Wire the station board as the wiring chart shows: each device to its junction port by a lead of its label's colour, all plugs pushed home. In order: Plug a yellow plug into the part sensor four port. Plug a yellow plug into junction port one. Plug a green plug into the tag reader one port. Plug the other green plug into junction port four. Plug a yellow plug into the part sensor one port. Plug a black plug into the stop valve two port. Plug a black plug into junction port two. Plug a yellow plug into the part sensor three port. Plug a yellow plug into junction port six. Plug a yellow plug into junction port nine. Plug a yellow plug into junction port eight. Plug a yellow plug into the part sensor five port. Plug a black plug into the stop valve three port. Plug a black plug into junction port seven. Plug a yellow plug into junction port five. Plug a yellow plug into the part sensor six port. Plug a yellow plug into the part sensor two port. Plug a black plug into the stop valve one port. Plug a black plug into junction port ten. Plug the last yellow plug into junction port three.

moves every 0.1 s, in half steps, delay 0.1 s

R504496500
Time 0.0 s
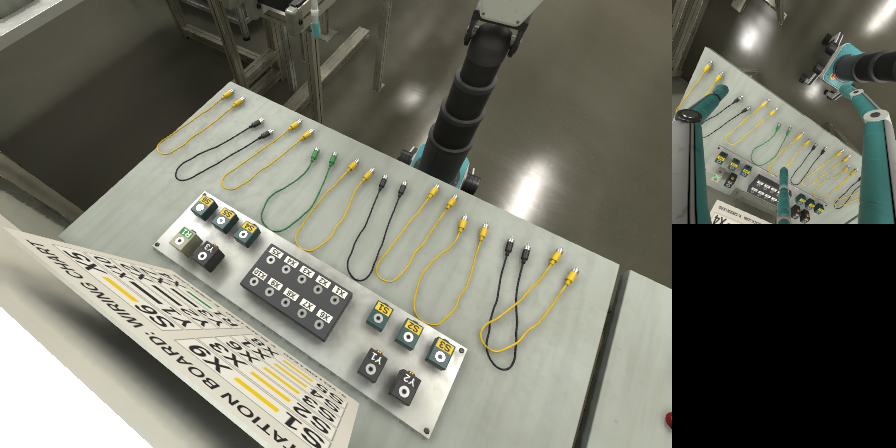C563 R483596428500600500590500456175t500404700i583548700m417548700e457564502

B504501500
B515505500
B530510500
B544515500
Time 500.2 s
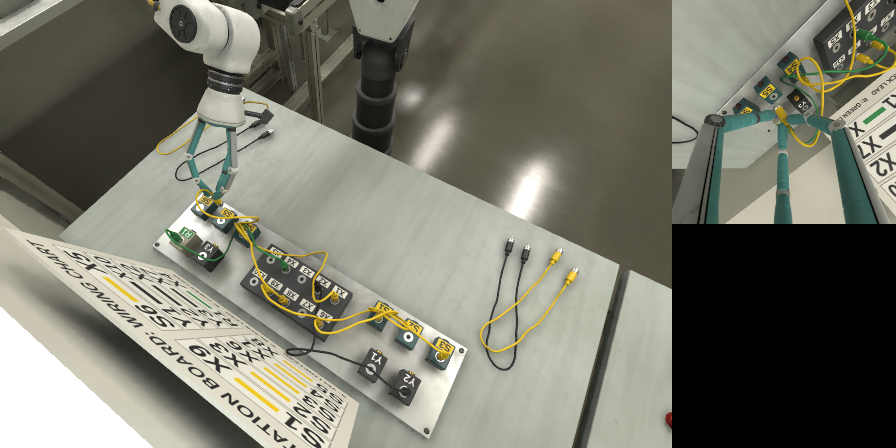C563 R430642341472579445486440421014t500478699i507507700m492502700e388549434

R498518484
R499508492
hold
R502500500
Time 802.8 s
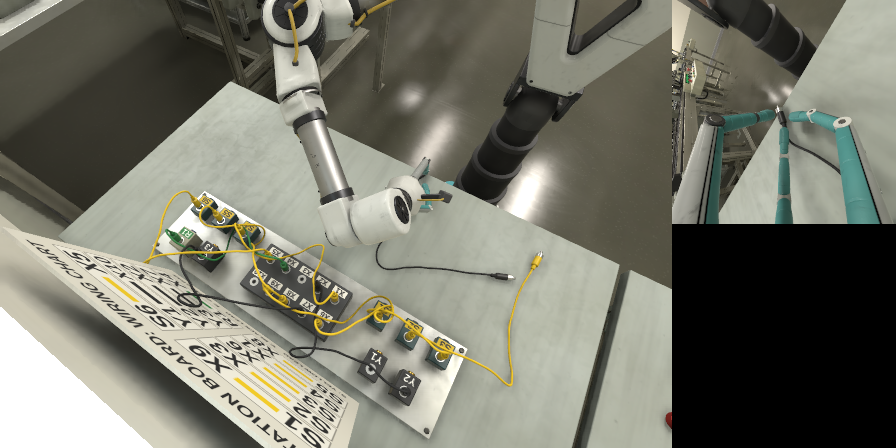C563 R543662362542562567467579448023t500478699i513508699m487508699e478586390

hold
hold
hold
hold
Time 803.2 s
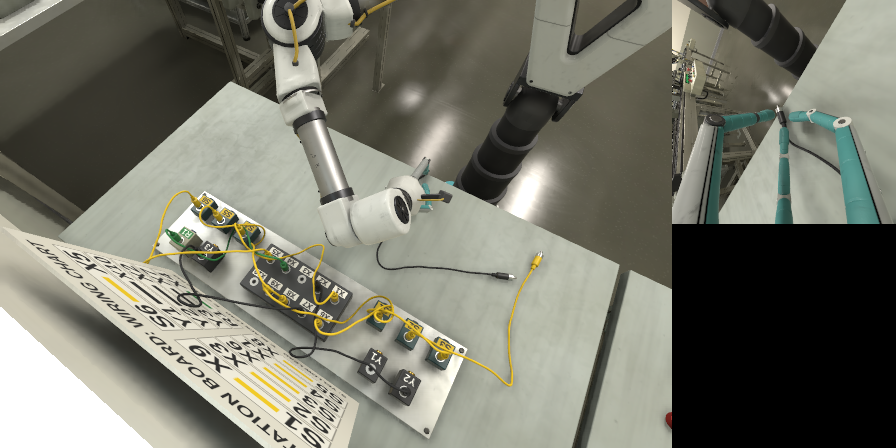C563 R543662362542562567467579448023t500478699i513508699m487508699e478586390

hold
hold
hold
R502508518500510500500
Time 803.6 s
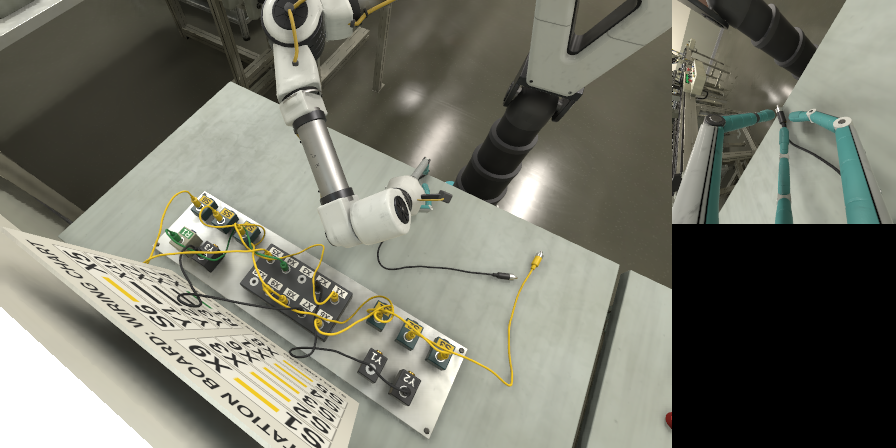C563 R543662362542562567467579448023t500478699i513508699m487508699e478586390

R501518532500518500500
R500524536500518500500
R501522528
R503518512
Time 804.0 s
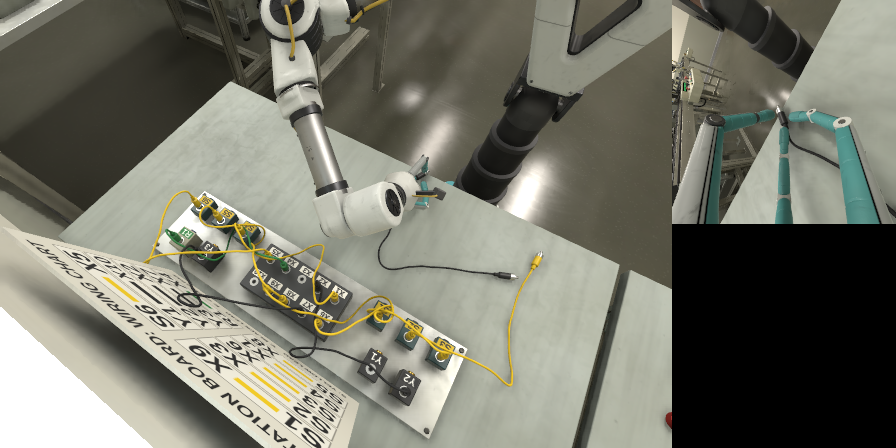C563 R544665366547562563463579450023t500478699i513508699m487508699e476587396

R504516504
Rm499501501
R502506500m498502501
hold
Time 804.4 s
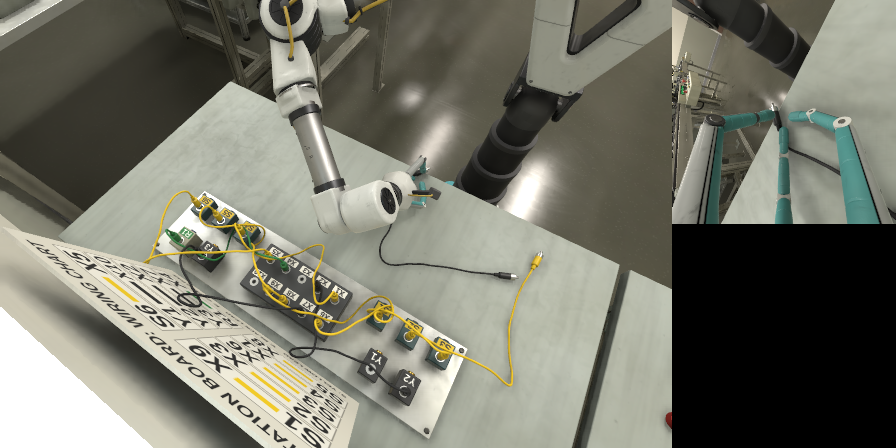C563 R544667368548562563463579451022t500478699i513507699m487507699e476588397

Ri501503501m498504502
Ri501505502m497506502
Ri501507502m497508502
Ri501509502m497510502
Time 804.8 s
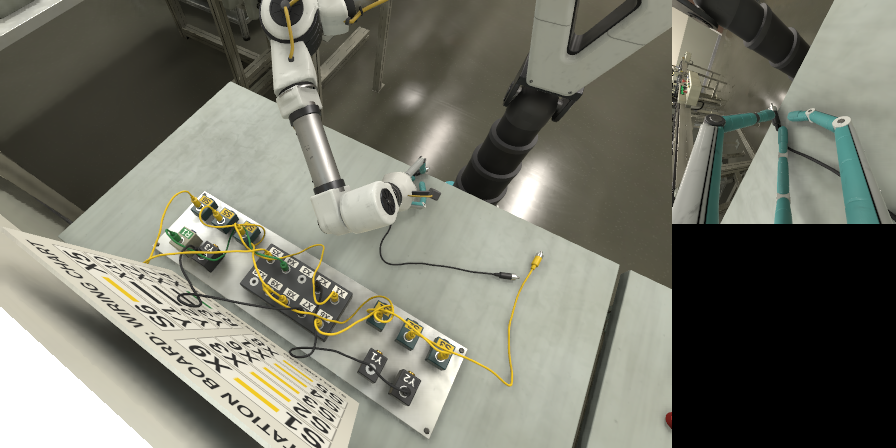C563 R544668367548562563463579451021t500478699i513506699m487506699e476588397

R502502502i502509502m496510502
R500498502500506500500
R497490506500516502500
R495482512500528502500
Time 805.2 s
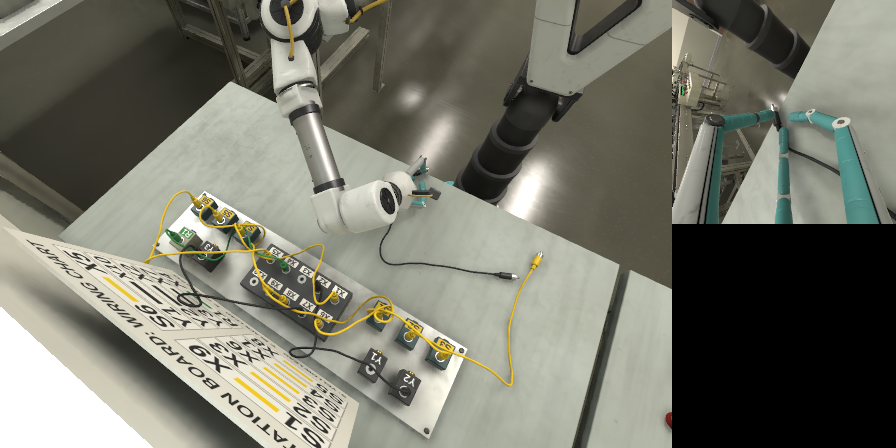C563 R544667367549561562462579452022t500478699i512508700m487508700e476588398

R490478521500538502500
R487482529500544500500i500494498m501493498
R484488535500548500500i500493498m503491498
R487496533500546500500i499495499m503494499
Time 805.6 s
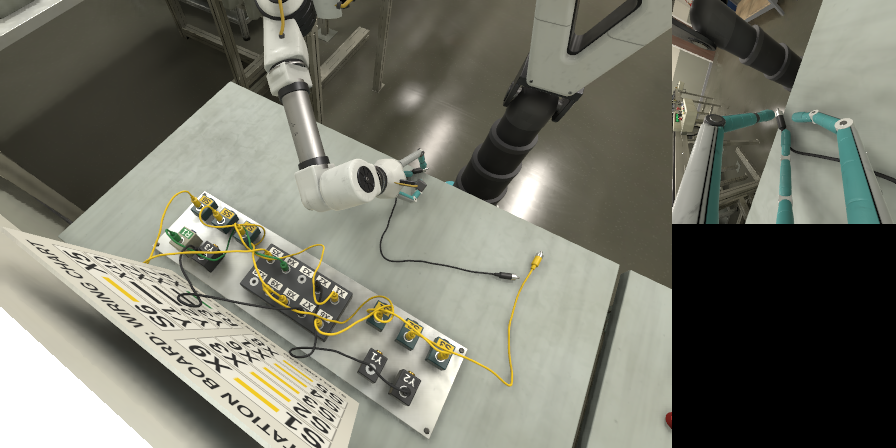C563 R542664370560562550452579461025t500478699i514509700m485509700e473586410

R507498495500490500500m501500500
hold
R517498474m500501500
hold
